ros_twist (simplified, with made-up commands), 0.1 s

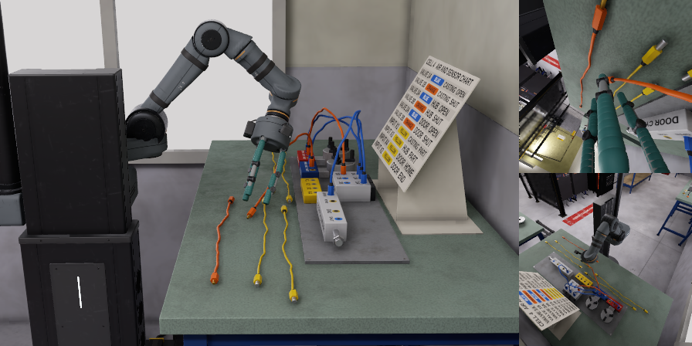R 2 -414 915, -55 28 -79, 70 -36 -61, 52. Base. Camera -1540 -414 1444, 96 -1 -29, -1 -100 -1

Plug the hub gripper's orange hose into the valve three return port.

twist: {linear: {x: 0.001, y: -0.013, z: -0.071}, angular: {x: 0.18, y: 0.53, z: 0.09}}
gripper: {position: 0.028}
cmd_vel: {linear: {x: 0.000, y: 0.000}, angular: {z: 0.00}}
